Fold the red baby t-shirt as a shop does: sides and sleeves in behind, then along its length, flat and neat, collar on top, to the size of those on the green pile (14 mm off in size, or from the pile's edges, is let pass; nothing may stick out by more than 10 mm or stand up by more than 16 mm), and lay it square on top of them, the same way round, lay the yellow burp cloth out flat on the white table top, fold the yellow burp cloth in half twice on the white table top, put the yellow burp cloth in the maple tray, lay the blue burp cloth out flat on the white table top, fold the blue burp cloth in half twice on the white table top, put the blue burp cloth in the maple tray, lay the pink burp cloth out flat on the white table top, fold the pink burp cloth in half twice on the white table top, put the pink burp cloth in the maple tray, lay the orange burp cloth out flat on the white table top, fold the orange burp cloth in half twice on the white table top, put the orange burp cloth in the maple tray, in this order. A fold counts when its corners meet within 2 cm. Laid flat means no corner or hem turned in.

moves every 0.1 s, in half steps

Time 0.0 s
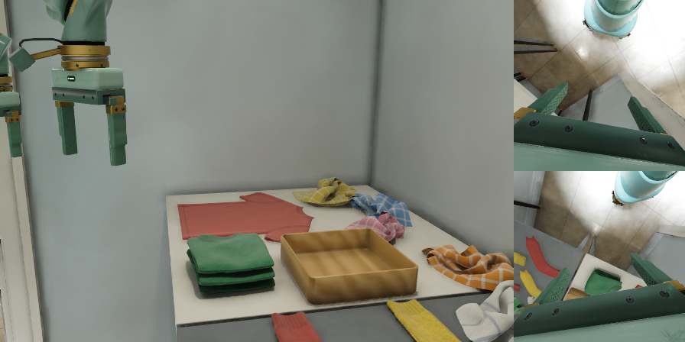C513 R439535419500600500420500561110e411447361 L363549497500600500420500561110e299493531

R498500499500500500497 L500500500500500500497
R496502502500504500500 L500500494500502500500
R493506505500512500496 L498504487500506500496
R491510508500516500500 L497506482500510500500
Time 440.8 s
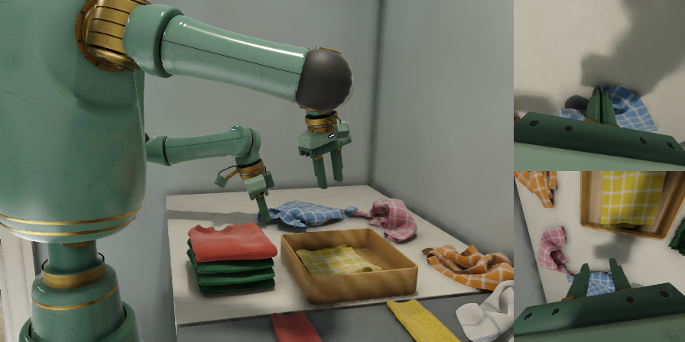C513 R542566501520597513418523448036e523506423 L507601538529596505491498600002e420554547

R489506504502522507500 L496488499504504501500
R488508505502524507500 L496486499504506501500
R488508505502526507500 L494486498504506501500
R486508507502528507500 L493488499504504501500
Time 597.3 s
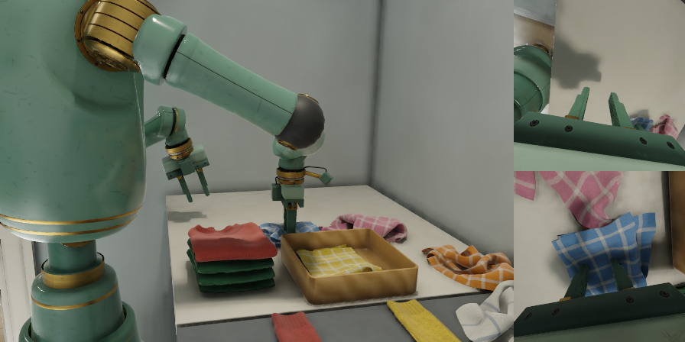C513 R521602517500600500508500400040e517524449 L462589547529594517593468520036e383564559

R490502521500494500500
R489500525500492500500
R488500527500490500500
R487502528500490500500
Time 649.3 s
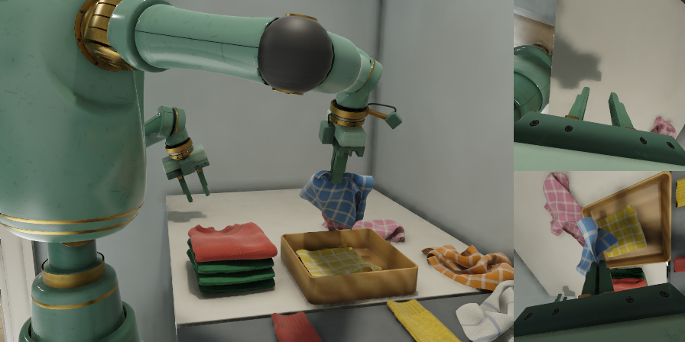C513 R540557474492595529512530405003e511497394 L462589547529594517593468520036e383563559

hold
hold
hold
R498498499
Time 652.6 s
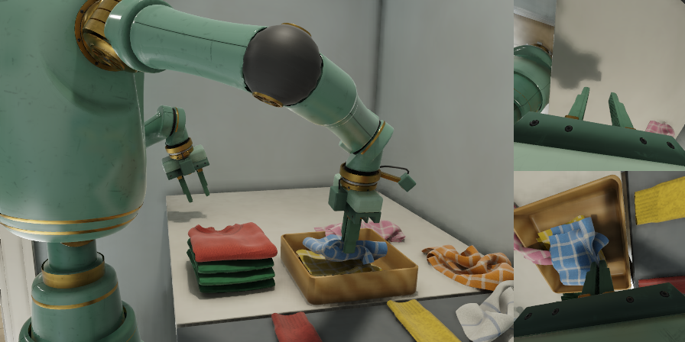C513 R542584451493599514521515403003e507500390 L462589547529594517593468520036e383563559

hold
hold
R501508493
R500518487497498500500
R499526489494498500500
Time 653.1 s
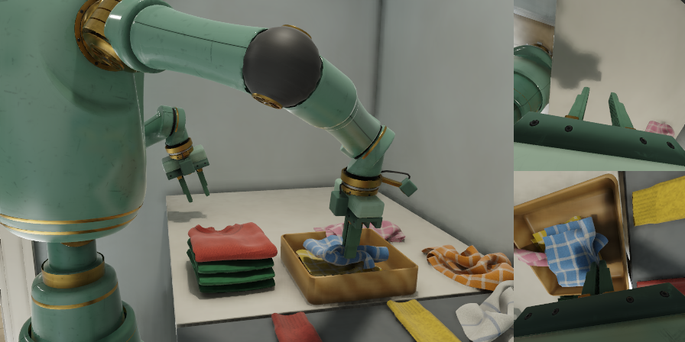C513 R542587449493599512521514403003e507500390 L462589547529594517593468520036e383563559

R498530493493500499500
R498530499493500496500
R499528504493500496500
R499524510494500498500
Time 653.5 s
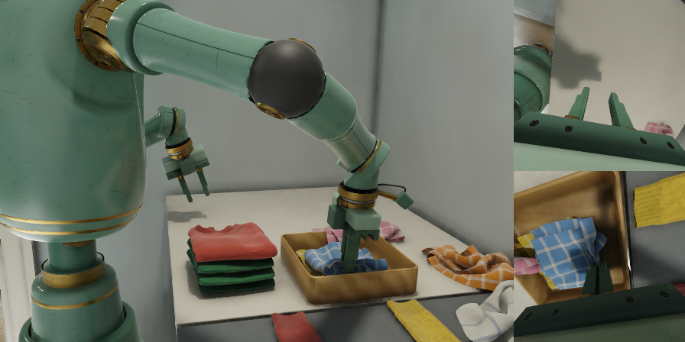C513 R542594449494600507521508403003e508504393 L462589547529594517593468520036e383563559

R500518513494500498500e511508517
R499510510
hold
hold
hold
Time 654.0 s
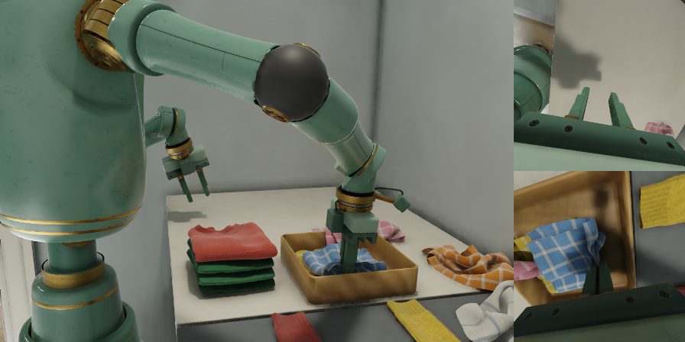C513 R542596451495600505521506402003e510505395 L462589547529594517593468520036e383564559

hold
hold
R498498499499500502514
R500498497499500502511
hold
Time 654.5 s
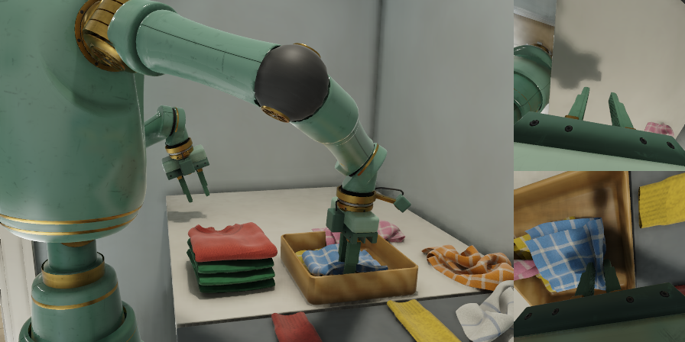C513 R542595451494600505521506402017e510505395 L462589547529594517593468520036e383564559

R501498498500500500510
R500498497
R500496497
R498488499
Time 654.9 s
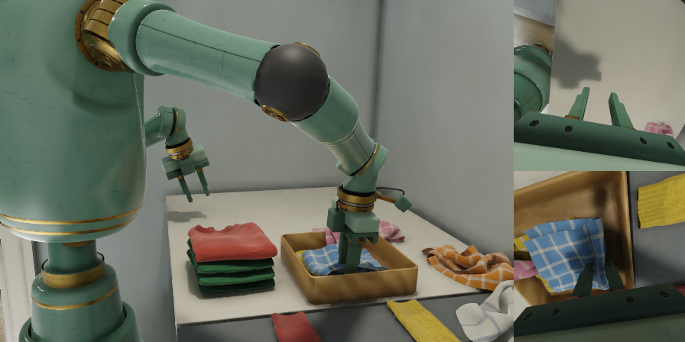C513 R542595450494600505521506402024e510505395 L462589547529594517593468520036e383564559

R498478499
R498468499
R498460499500502500500
R497460500502512501500
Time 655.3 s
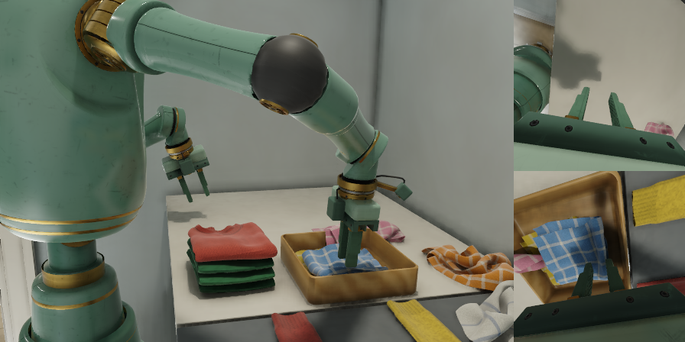C513 R542590450494600505521506402024e509502393 L462589547529594517593468520036e383564559

R497464500503520500506
R494466500503526500500
R492468501504528501500
R492470501504526501500
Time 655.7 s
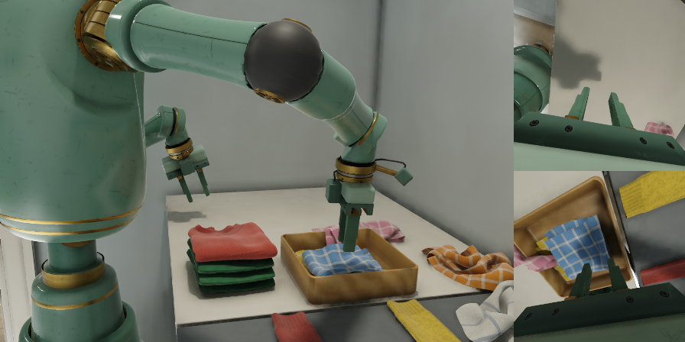C513 R541581450496600508502508400030e507498389 L462589547529594517593468520036e383564559

R492474501502524501505
R490478502502522501500
R492482501502518501500
R494490500
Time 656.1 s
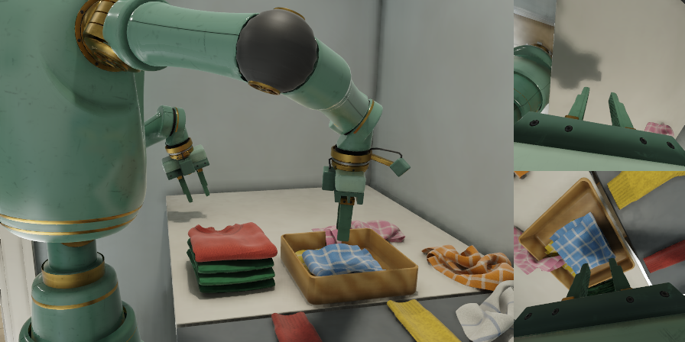C513 R539576450497599510487510401035e505496387 L462589547529594517593468520036e383564559

R498496499500502500500
hold
hold
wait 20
R500500500500508500500
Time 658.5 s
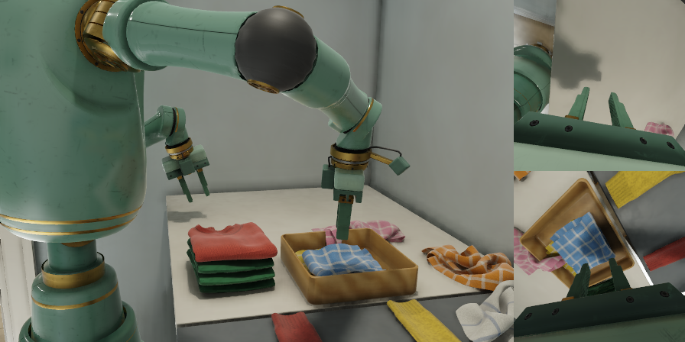C513 R539575450497599511484510402035e505496387 L462589547529594517593468520036e383564559

R500500500500516500500
R500500500501518498500
R499498502501520498500
R499498502500522500500
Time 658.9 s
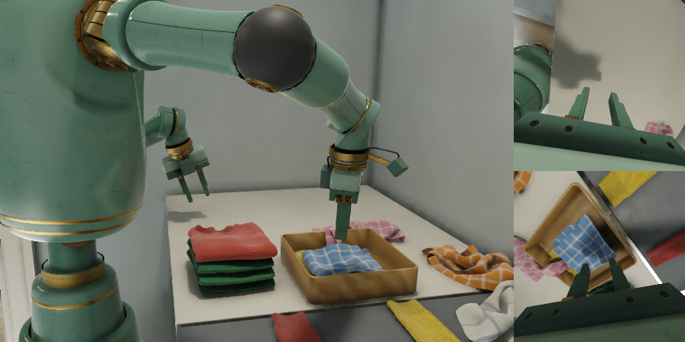C513 R539575450499599511471511405035e504495386 L462589547529594517593468520036e383564559

R500500500500522500500
R500502500500524500500
R500500500500526500500
R500500500500526500500
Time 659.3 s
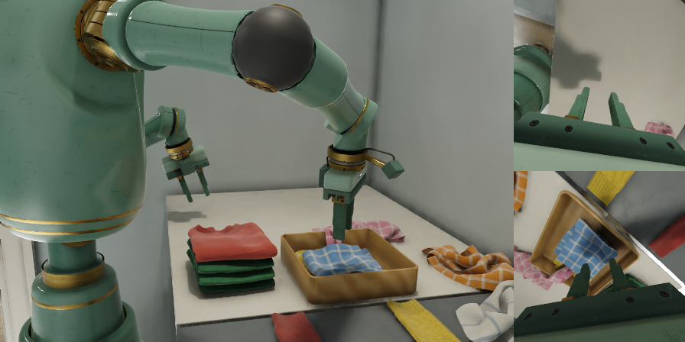C513 R539576450501599511456510411035e504495386 L462589547529594517593468520036e383564559

R500500500500528500500
R500498500500530500500
R500498500501530498500
R500500500501530498500
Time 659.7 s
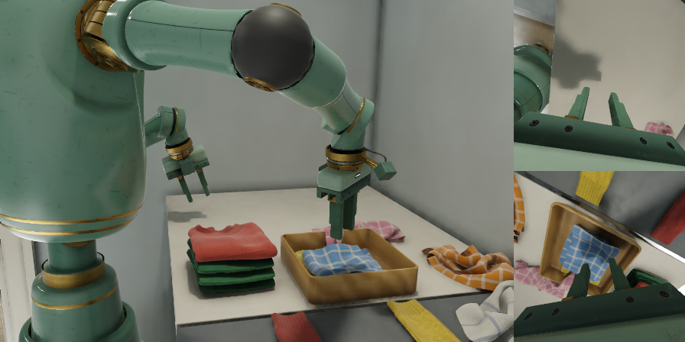C513 R540576450504599511435511425035e504495385 L462589547529594517593468520036e383564559

R500500500500532500500
R502498501500534500500
R502498501498532499500
R500498500498534499500
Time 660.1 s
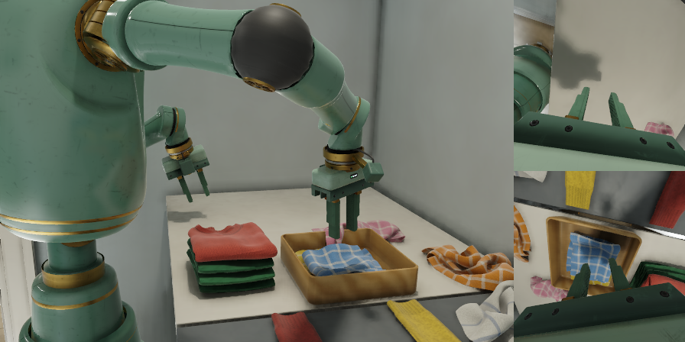C513 R540576450507599510418511443035e504495386 L462589547529594517593468520036e383564559

R502498501501534498500
R502500501501536498500
R500500500500536500500
R500500500500536500500
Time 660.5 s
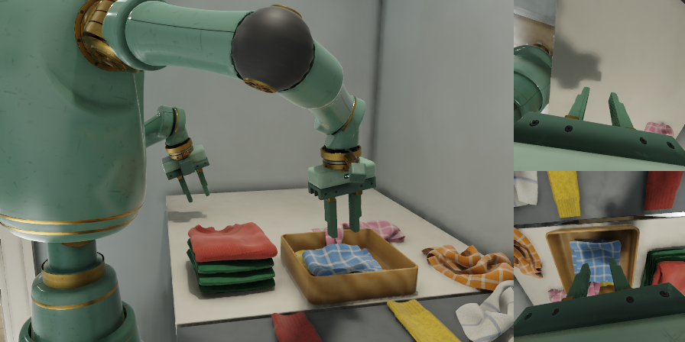C513 R540576450510599507406512468035e504496386 L462589547529594517593468520036e383564559

R500500500500536500500
R500500500500536500500
R500500500500536500500
R500500500500538500500
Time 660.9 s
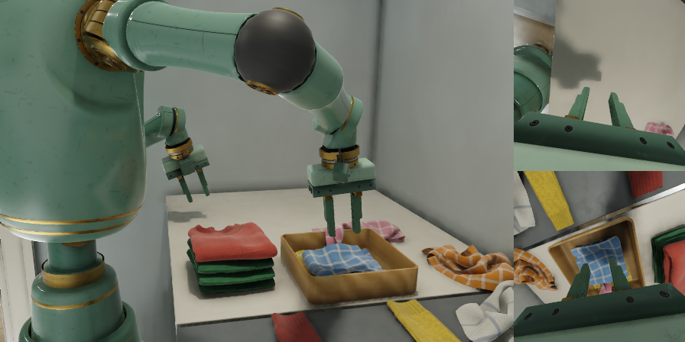C513 R540576450512599505401512495035e505496387 L462589547529594517593468520036e383564559

R500502500498538499500
R500502500498536499500
R500504500499536502500
R502504501499536502500
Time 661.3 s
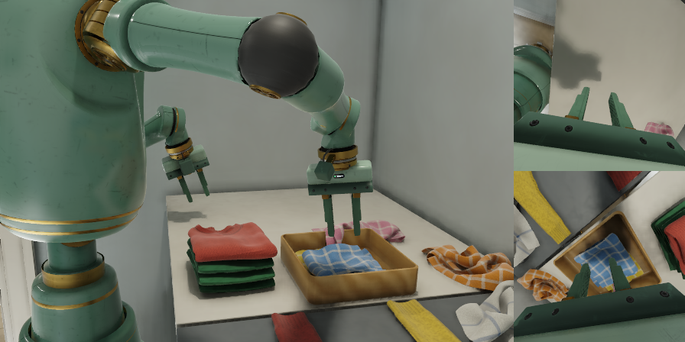C513 R540577451513599500404512524035e506498388 L462589547529594517593468520036e383564559

R502504501498536499500
R500506500498536499500e509500511
R501508498497534500500
R503506500499534502500
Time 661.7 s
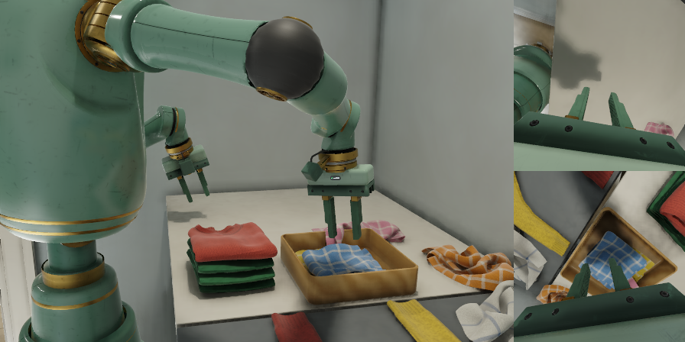C513 R541578451512599495414513549035e508498391 L462589547529594517593468520036e383564559

R501508498500534500500
R501508498498534499500
R500508500497532500500
R502508501497532500500
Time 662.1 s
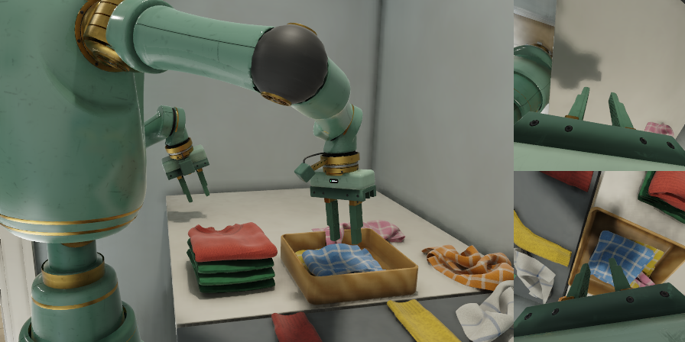C513 R541580450510599491430513570035e509500393 L462589547529594517593468520036e383564559

R503508500500530500500
R501508498500528500500
R498508499498528499500
R500508500498528499500
